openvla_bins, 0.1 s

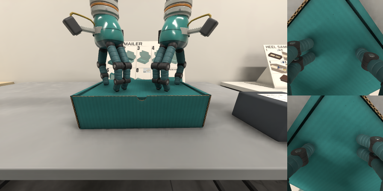R 77 -38 270, 1 94 33, -70 24 -67, 63, tips 0 -40 145, 12 39 146, -12 41 146. L -87 -37 267, -1 95 32, -71 -23 66, 61, tips 0 39 146, 12 -40 147, -12 -38 147. Base. Head 0 19. Camera 151, 0 -95 -32

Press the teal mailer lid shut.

128 116 124 128 127 129 122 128 133 128 128 124 129 128 124 129 125 116 123 129 130 129 118 128 123 128 128 131 128 128 133 128 128 128 128 128 128
